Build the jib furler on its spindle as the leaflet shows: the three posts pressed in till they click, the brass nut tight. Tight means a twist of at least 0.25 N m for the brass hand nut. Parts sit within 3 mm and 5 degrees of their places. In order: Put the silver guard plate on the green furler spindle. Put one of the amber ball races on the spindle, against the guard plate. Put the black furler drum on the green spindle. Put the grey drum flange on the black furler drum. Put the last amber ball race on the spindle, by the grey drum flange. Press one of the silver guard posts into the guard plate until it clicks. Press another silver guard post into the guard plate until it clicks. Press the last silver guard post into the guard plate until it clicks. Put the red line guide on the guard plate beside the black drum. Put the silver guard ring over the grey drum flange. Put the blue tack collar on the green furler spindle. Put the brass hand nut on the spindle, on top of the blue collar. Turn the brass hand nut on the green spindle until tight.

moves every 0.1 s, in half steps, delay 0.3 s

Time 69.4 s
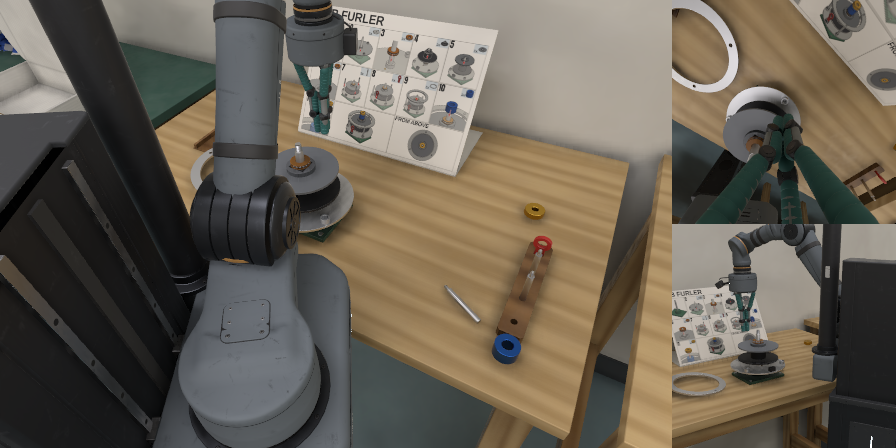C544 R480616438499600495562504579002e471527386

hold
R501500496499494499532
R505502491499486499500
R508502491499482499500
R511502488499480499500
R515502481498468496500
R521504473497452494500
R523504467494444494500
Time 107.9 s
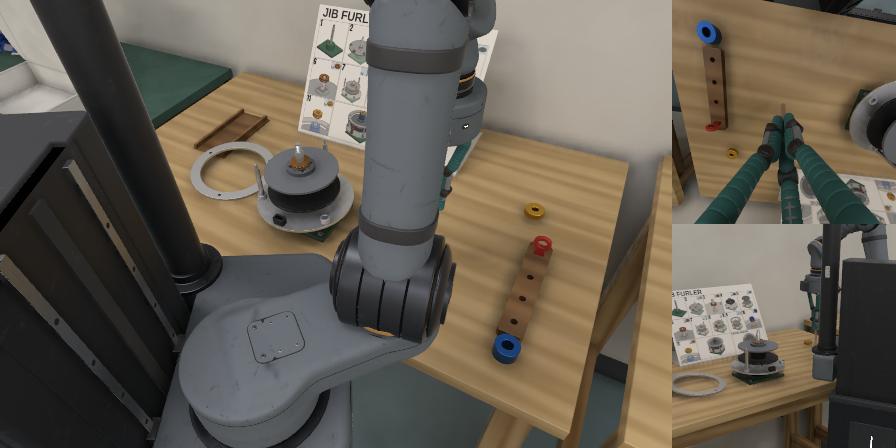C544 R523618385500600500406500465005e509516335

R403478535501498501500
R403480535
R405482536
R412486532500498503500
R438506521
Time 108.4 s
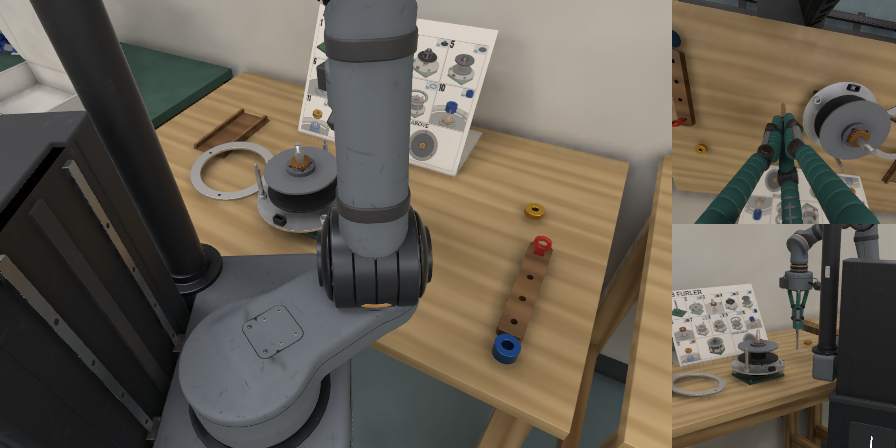C544 R499613394501600500407501464005e499515340

R469526512
R490522504
R499506501
hold
hold
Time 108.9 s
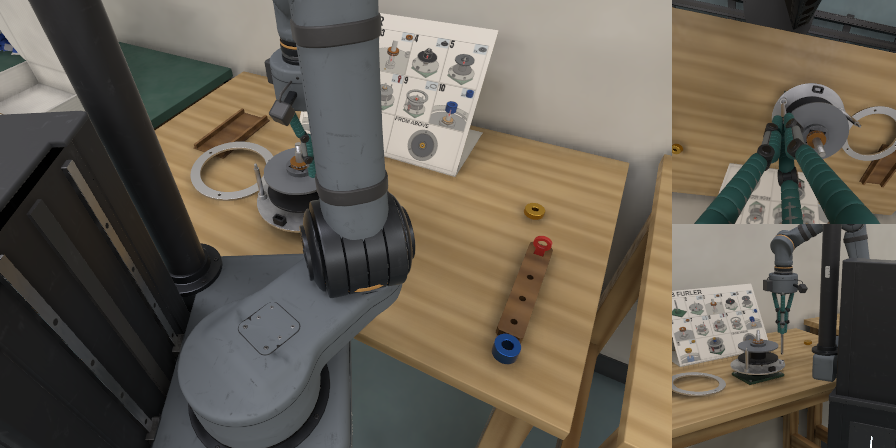C544 R479614401500600500407500463005e491516348

hold
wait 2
R501508499
R501518499499500501500
R501520499
R503518500
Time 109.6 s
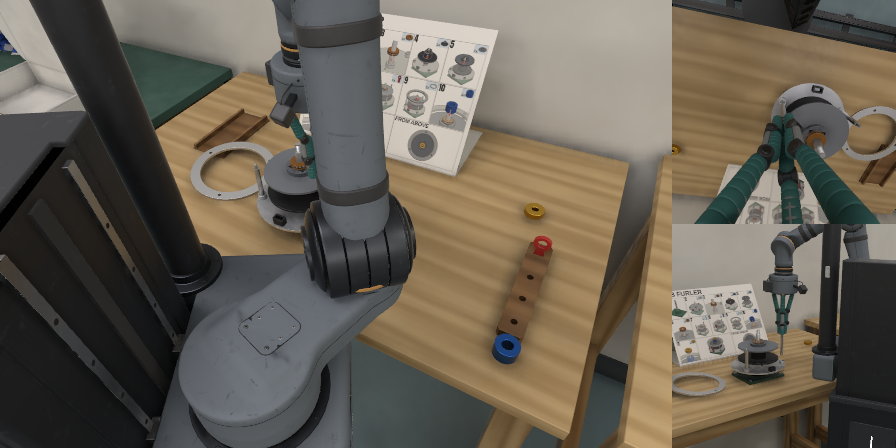C544 R479614401500600500407500463005e492516348

R501516499501500501500
R500514500
R500512500
R500512500
R500514500
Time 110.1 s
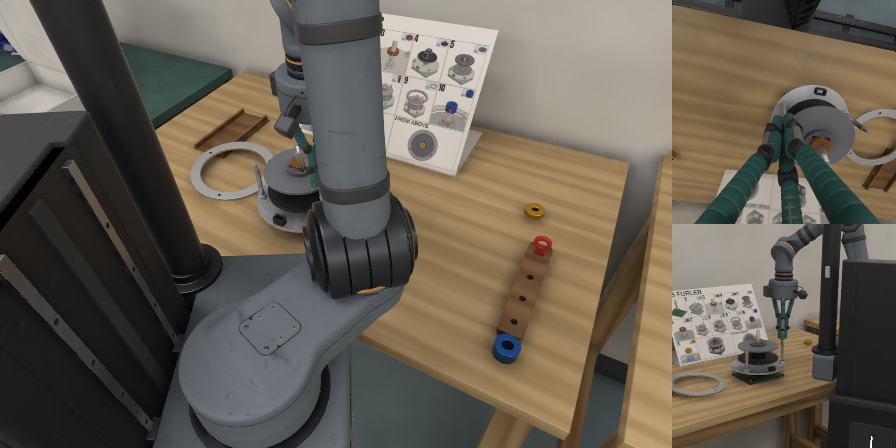C544 R480619401499600500407499463005e492516350

R500514500
R500508500
hold
hold
R499500501
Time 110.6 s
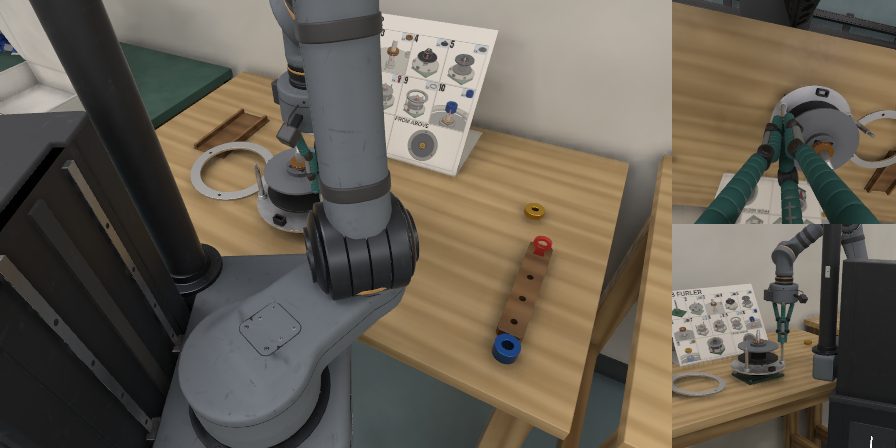C544 R480622401499600500407499463005e492517352

R499496501
R499496499
hold
hold
hold
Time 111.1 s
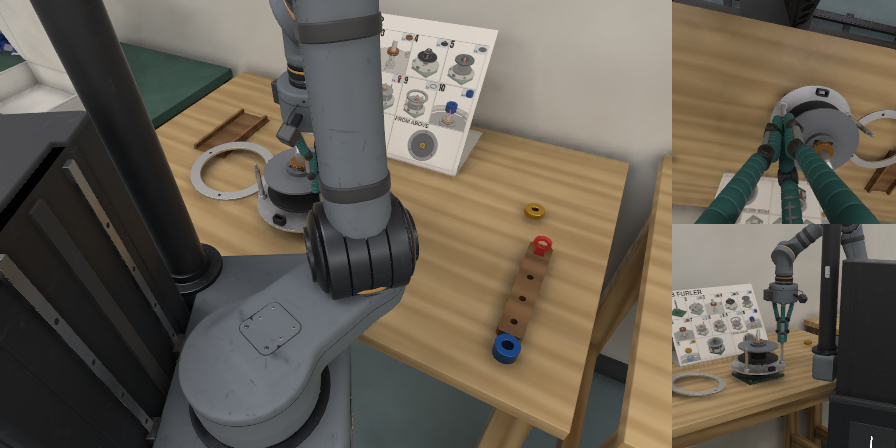C544 R480622401499600500407499463005e491517351

R500498500500500500516
R500500500
hold
R500498500
R501478499500498500500
R507460498500494500532
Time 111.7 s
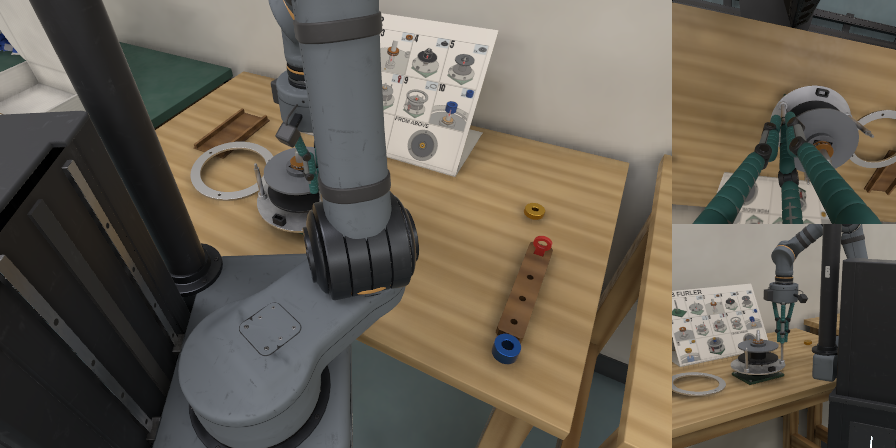C544 R480622401499600500407499463014e491517351

R534462491500488500500
R565476484499482499500
R589496480499480499500
R601512478500480500500
R604520475500482500500
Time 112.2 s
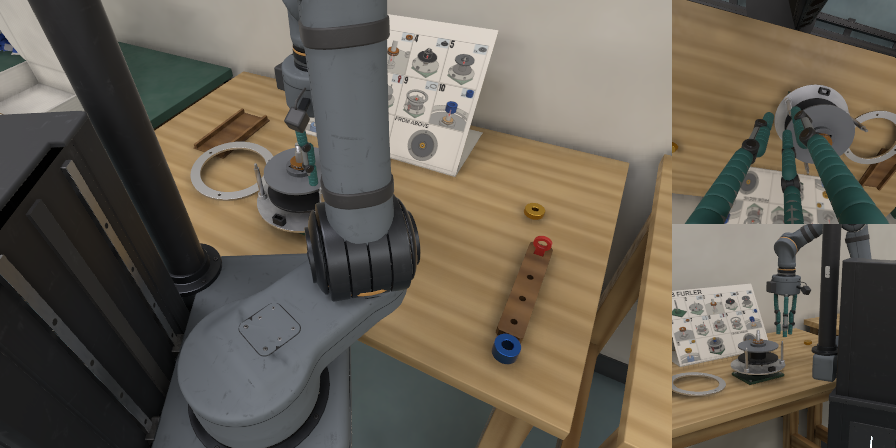C544 R485615399499600500410499457037e493516347

R603520477500482497500
R603520477500480497500
R603520477500480497500
R604520475500482497500
R603518477500480497500
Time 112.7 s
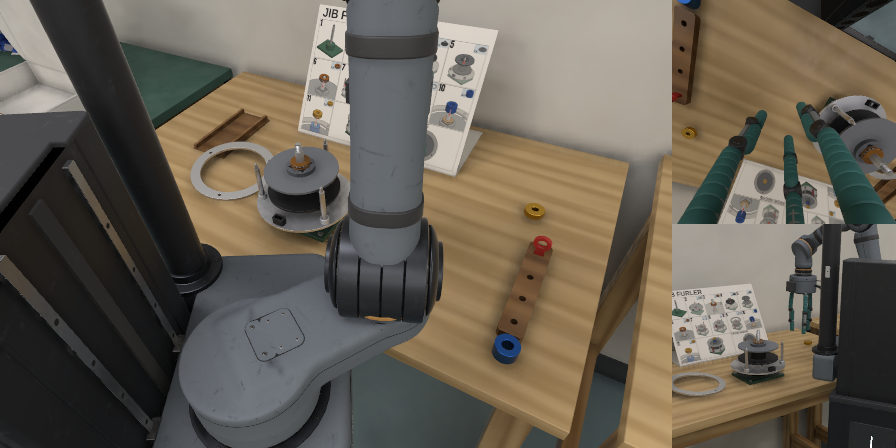C544 R509618394499600500418499443054e504516342

R603518477500480497500
R603518477500482497500
R603518477501482499500
R601520475501480499500
R597518477500482497500
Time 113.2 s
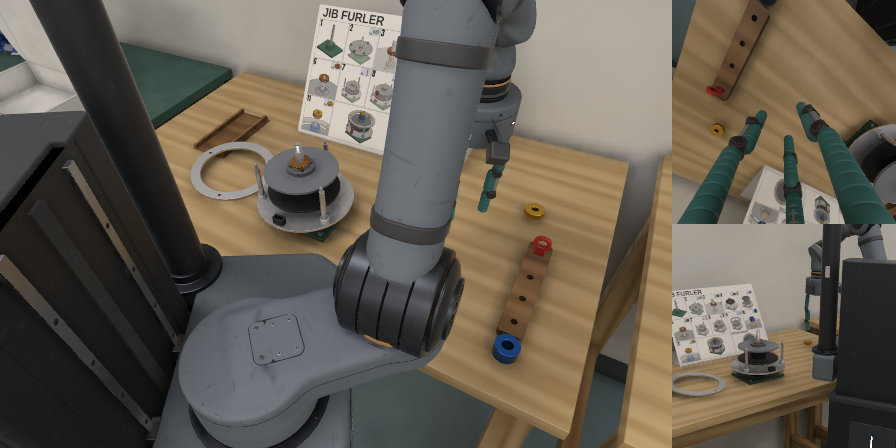C544 R541624387499600500432499427054e516520342

R589516480500484497500
R566512486500488497500
R545508491500492497500
R530504495500494497500
R521504495500496497500
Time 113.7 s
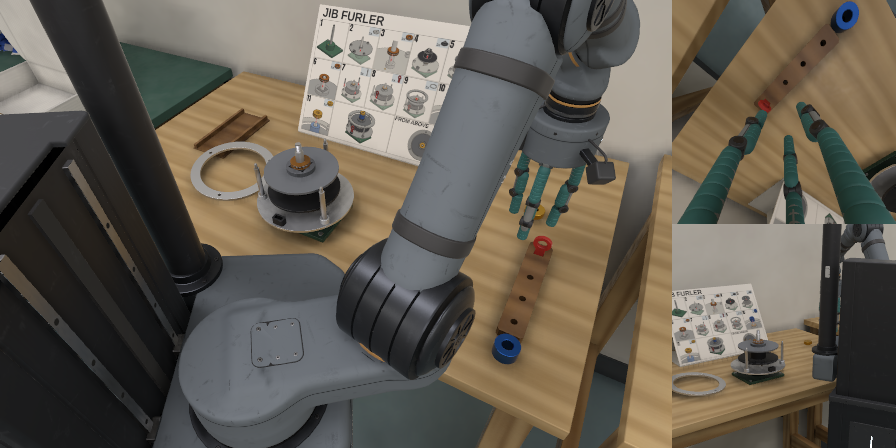C544 R567628381499600500445499416054e532526342

R511502497501498499500
hold
hold
hold
hold
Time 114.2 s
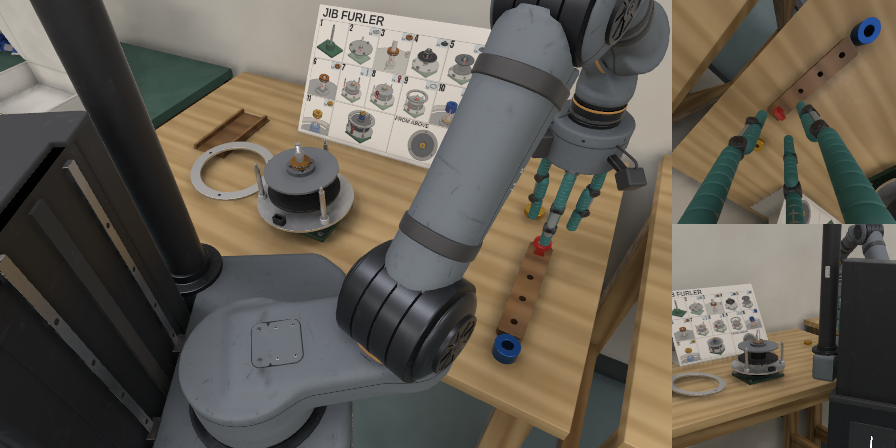C544 R573630380500600500449500414054e536529342

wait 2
R500518500
R499536501
R499546501
R499546501500498500500
R500540500
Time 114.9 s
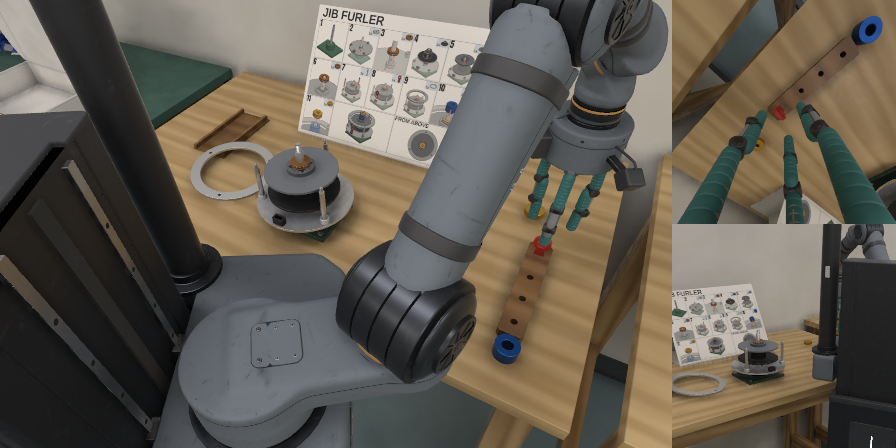C544 R573631380500600500449500414054e537529342

R500530500
R500516500
hold
hold
R500500500500500500479
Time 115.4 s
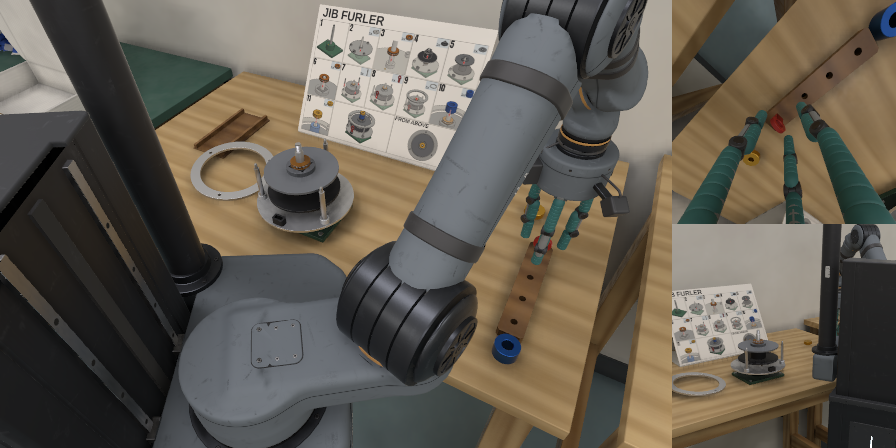C544 R573642380500600500450500414054e540533346

R500500500
hold
hold
hold
hold
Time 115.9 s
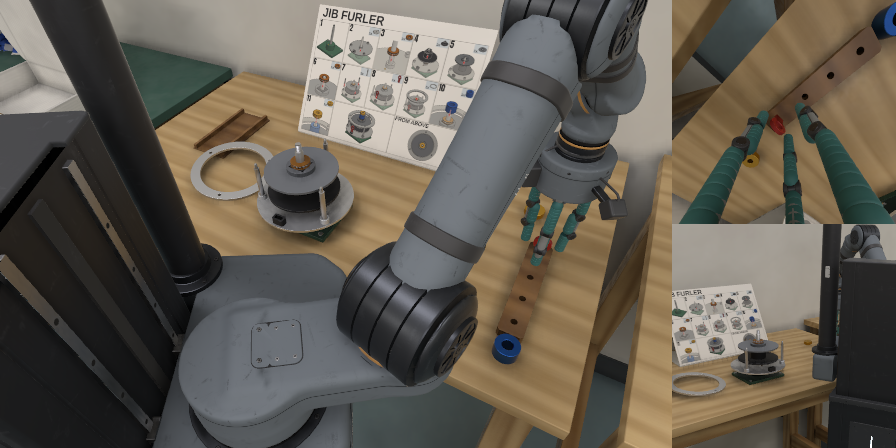C544 R573643380500600500450500414046e540533346

hold
hold
R500480500
R500456500
R496434502501500499500
R486424503504500498500
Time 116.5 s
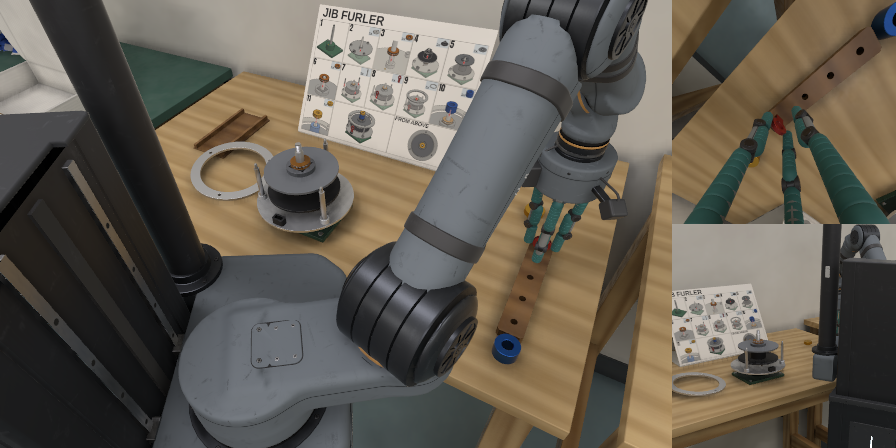C544 R573642380500600500450500414036e540533346

R455434507504500498500
R421450510504500498500
R401464516503500497500
R394476518503500497500
R396482516503500500500
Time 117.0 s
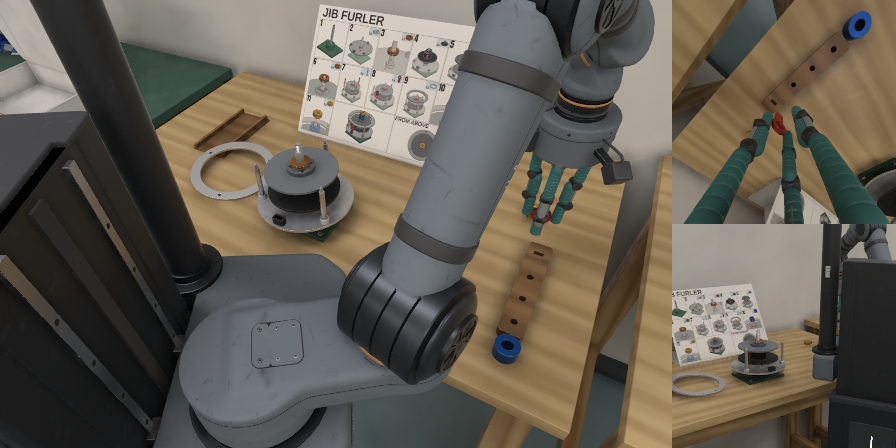C544 R568626381501600503449503414036e532525340

R394480515504500501500
R394480515503500500500
R393480516503500500500
R393482516504500498500
R393482516504500498500
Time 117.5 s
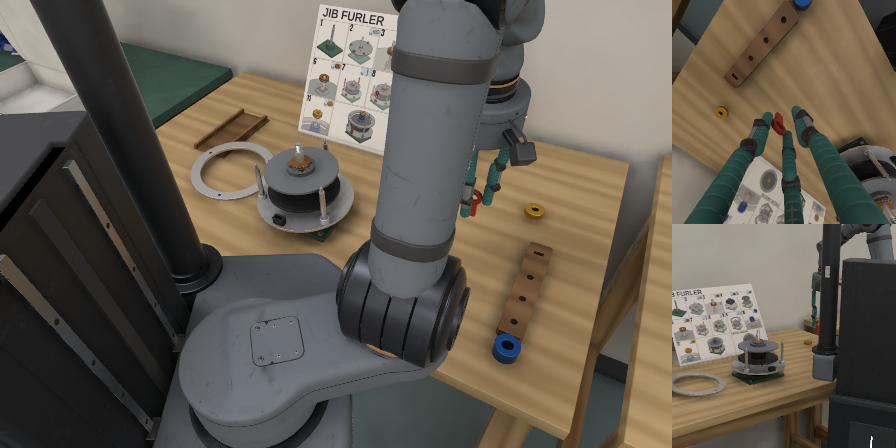C544 R538618385505600507450509414036e514517333

R393480516504500501500
R394480515504500501500
R394480515503500500500
R393480516503500500500
R394480515503500500500
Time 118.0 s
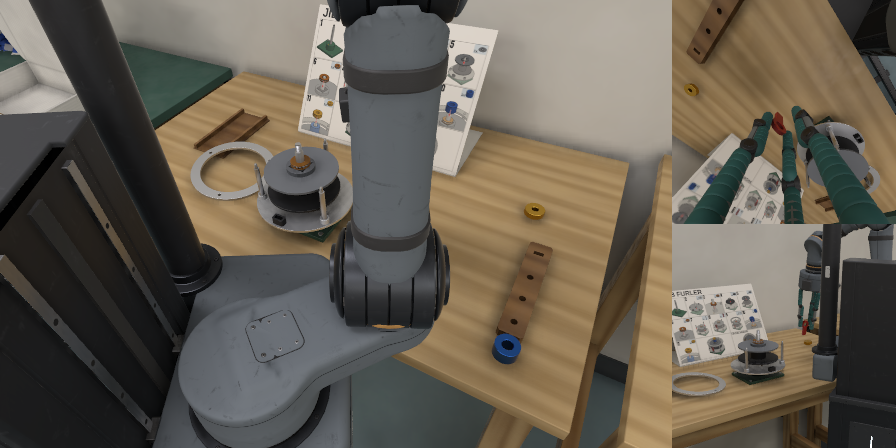C544 R509613389507599512450514415036e503514327

R394482515503500500500
R394484515504500498500
R396492516504500498500
R400514515504500498500
R410540513506500500500
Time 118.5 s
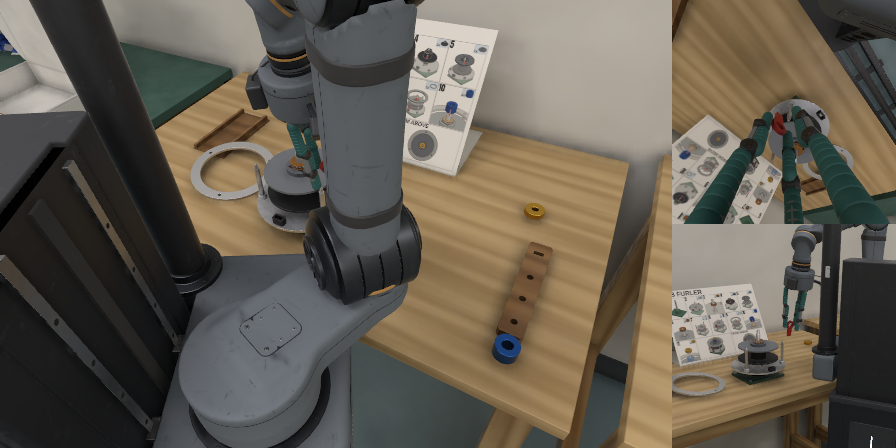C544 R482607393510598515450518415036e497514330

R435566510507498498500
R461582507507498498500
R482576502
R494556500501500501500
R503530500501500501500
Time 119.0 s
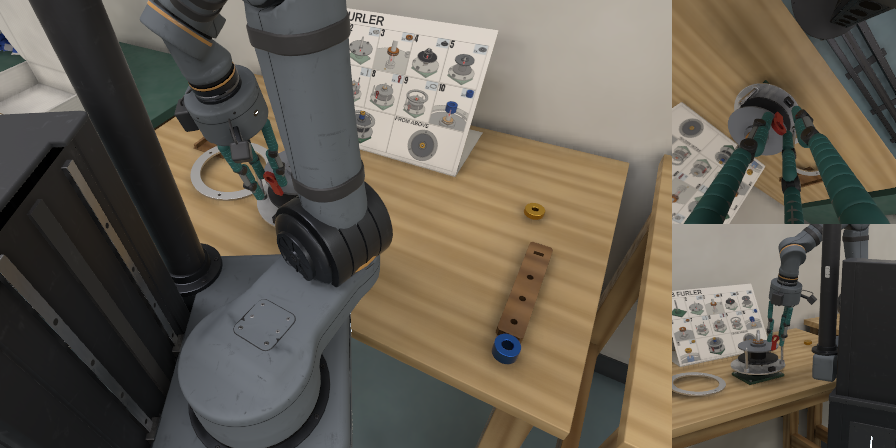C544 R457617396514597521451525417036e484514344

hold
R501500499
hold
hold
hold
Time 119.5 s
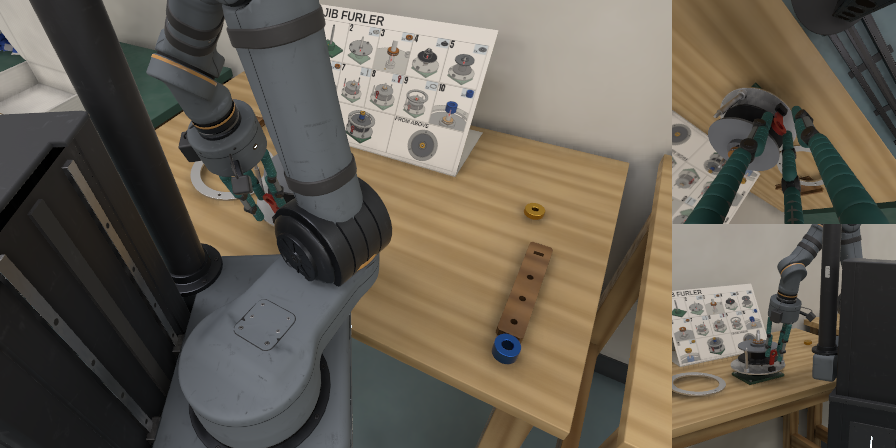C544 R455627397514597522451526417036e477516350

hold
R501506501500500503500
R503510500
R501510499
R498506496
R497506494
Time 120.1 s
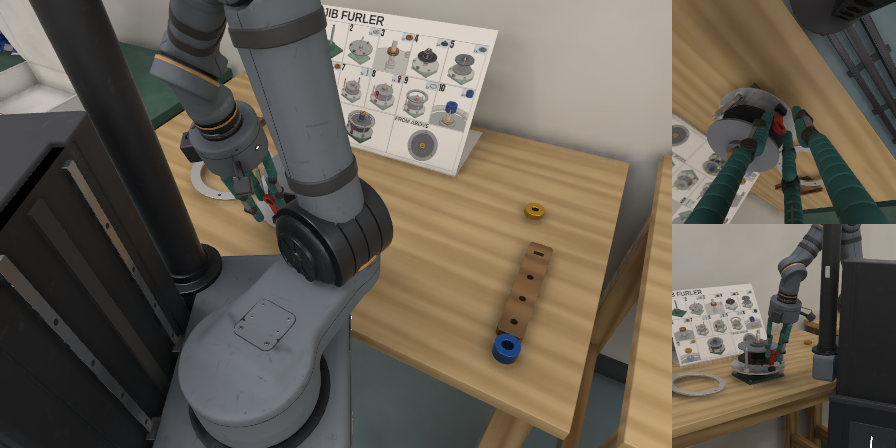C544 R456628397512597522450525417036e477516350

R496506496
R497506497
R499504499499500501500
R503502503487500507500
R509502508476500516500
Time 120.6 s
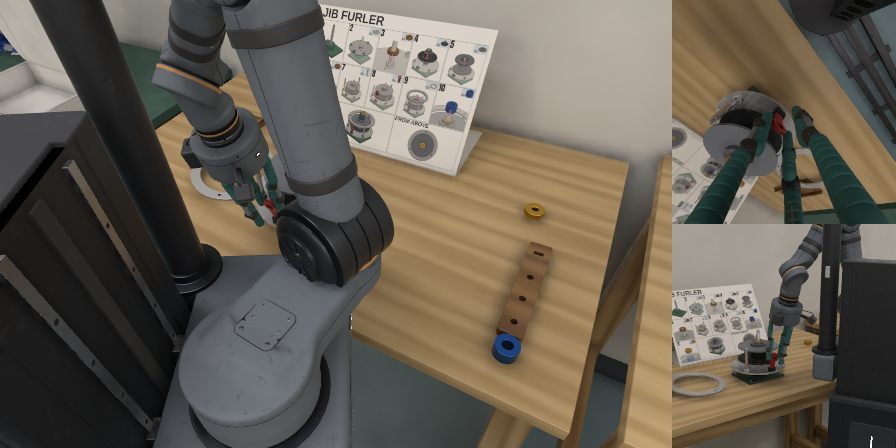C544 R455630396512597522450525417036e476516350

R512504514471500519500
R510508515472500518500
R507512510483500512500
R503512506
R500506500500500500500
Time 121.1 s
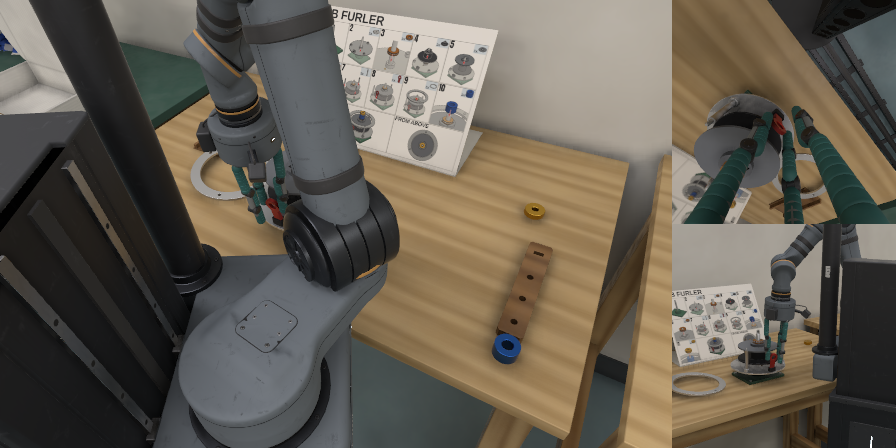C544 R456630397501600505449505414036e479517354

R500504500
hold
hold
hold
R500502500500500500515
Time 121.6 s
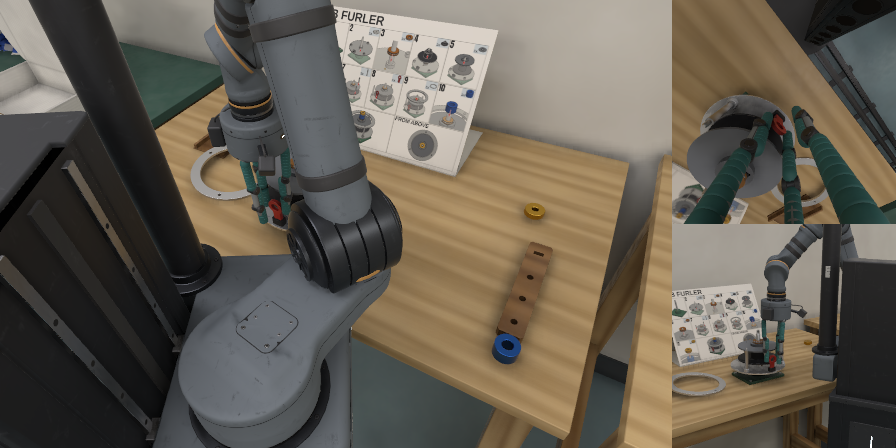C544 R457632398498600501449500414036e479519359

hold
hold
R500496500
R500478500
R499460501500498500500
R494444506500494500500
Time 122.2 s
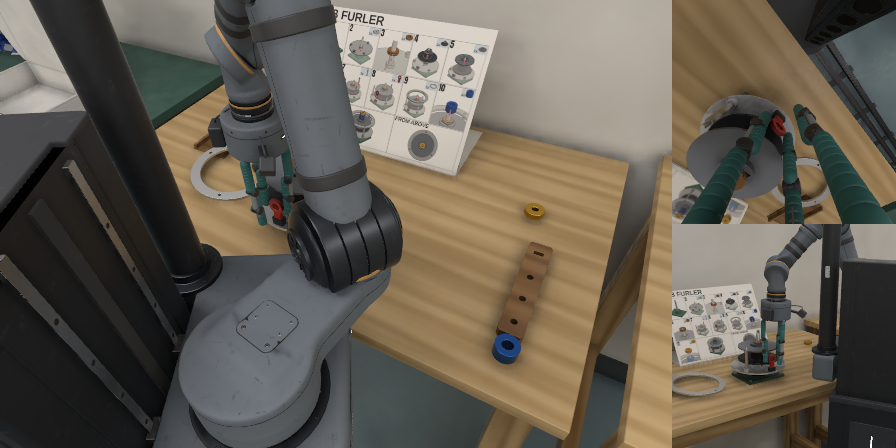C544 R457632398498600501449500414044e479519359

R486436514501488499505
R465450539503484500500
R445472563503482500500
R435484576503480500500
R431486578503480500500
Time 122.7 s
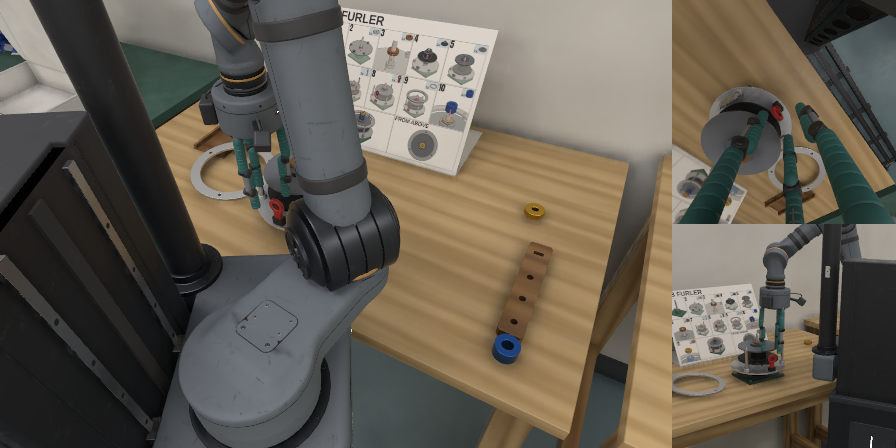C544 R455620400498600501453500412051e481517354

R434492575506478500500
R434502575507476501500
R439526572507474501500
R448550563507474501500
R461570546508474500500
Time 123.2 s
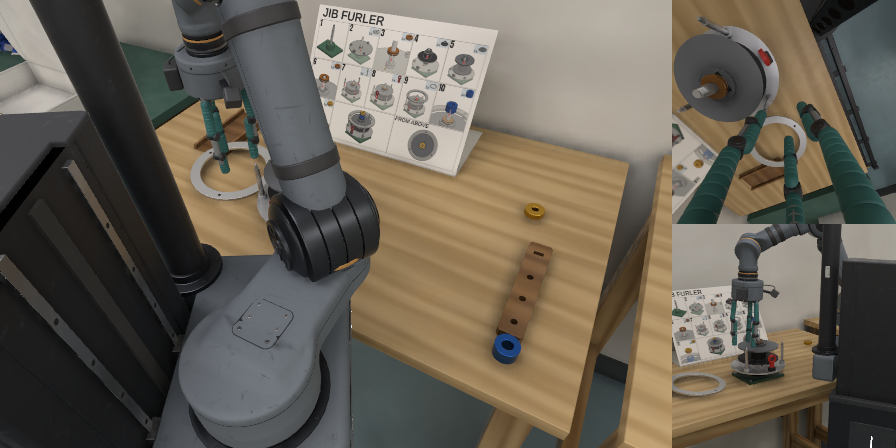C544 R438615419497600503470502405056e469522368

R477580530508478500500
R488570516507484501500
R496550507504488501500
R501526501
hold
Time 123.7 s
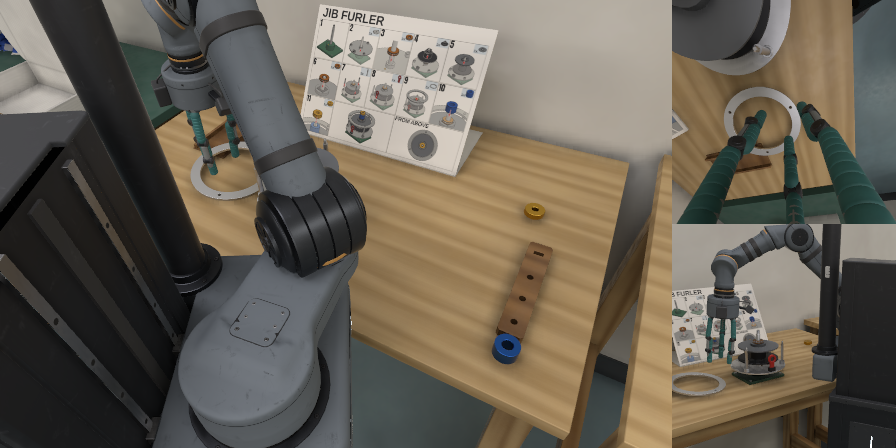C544 R426629434496600507493507400056e457532382

R500500500
hold
hold
hold
hold
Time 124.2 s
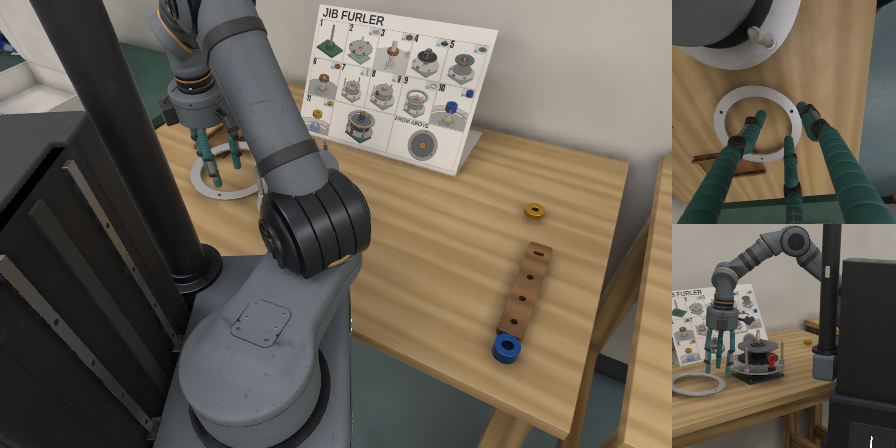C544 R425636435495600509499508400056e457534384

R499518501
R497536503
R497548506
R499554504497500500500
R499548504
R499534504
R499516501
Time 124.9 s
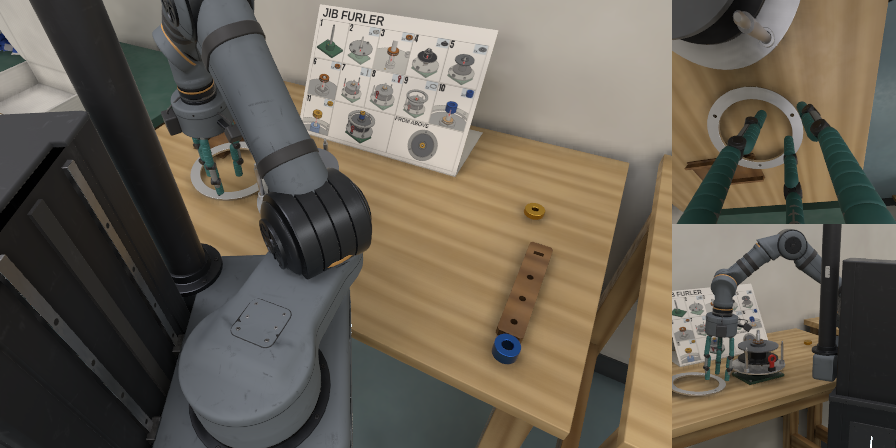C544 R425641435496600508499508400056e455538387

hold
R501500499
R501500499500500500460
R500500500500500500460
R500500500500500500460
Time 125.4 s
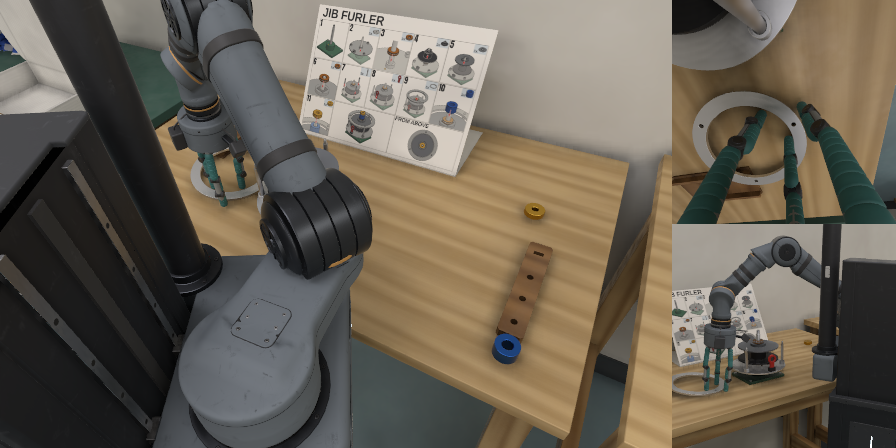C544 R425650436496600507499507400056e453542390

R500500500500500500460
R500500500500500500460
R500500500500500500490
R500500500500500500490
R500500500500500500490
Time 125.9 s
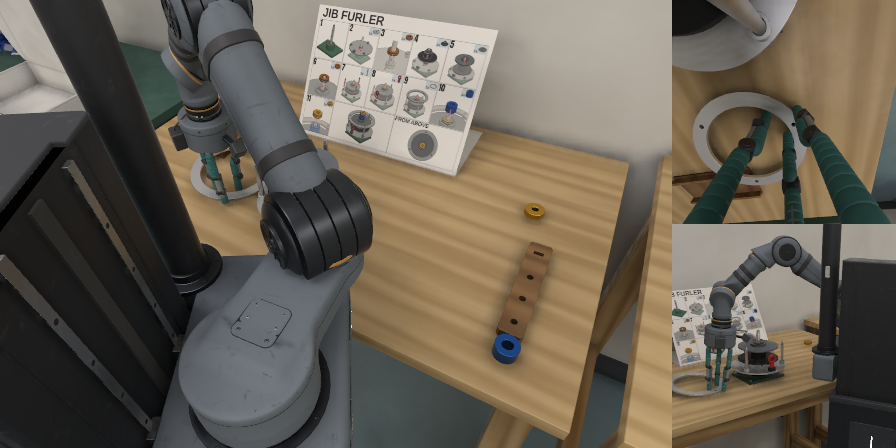C544 R425650436496600507499507400038e454542390

hold
hold
R500480500
R500458500500502500500
R499436501500512500500
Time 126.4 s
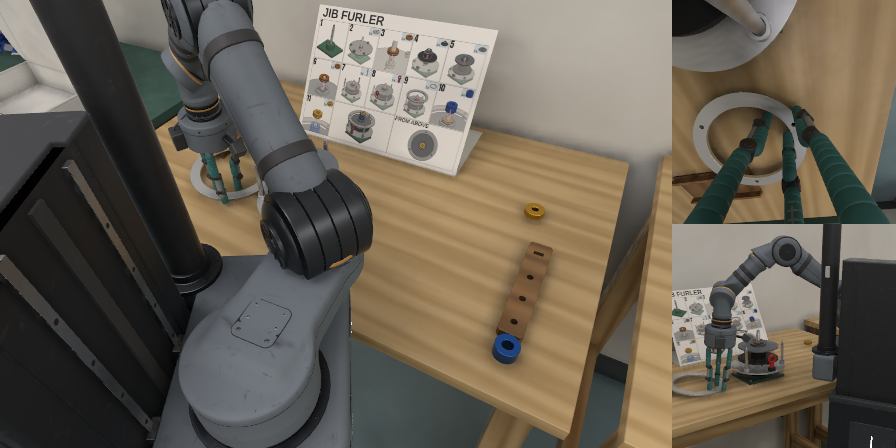C544 R425650436496600507498507400037e454542390

R500424500499524501500
R501410499499536501500
R507400496497544500500
R519400485496546502500
R532404475496548502500
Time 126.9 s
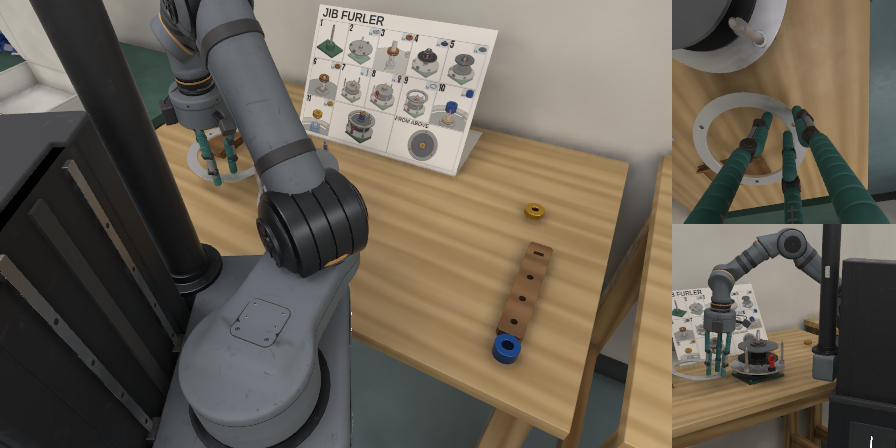C544 R425635436496600506485506401037e455536386

R546412464496548502500
R556422456496548499500
R564434451496550499500
R567448450496552499500
R560478455494554500500
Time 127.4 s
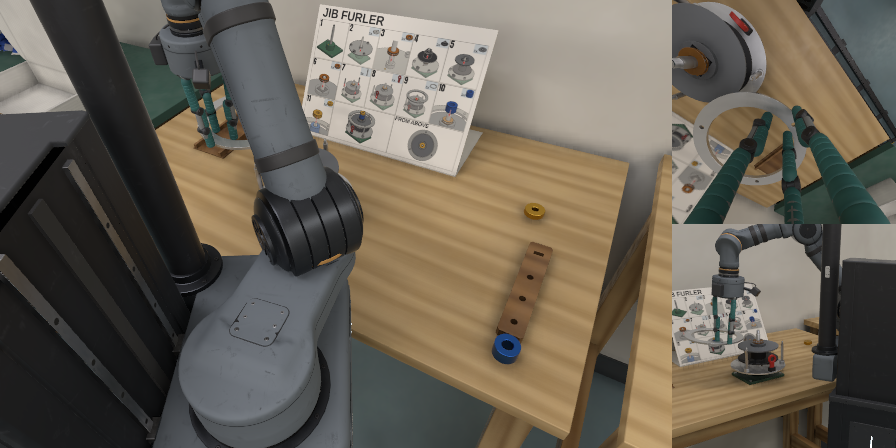C544 R431612431497600505447502415037e462525376

R550512462494556500500
R533546474494554497500
R521568484496552496500
R510566493497540497500
R503550497500526500500
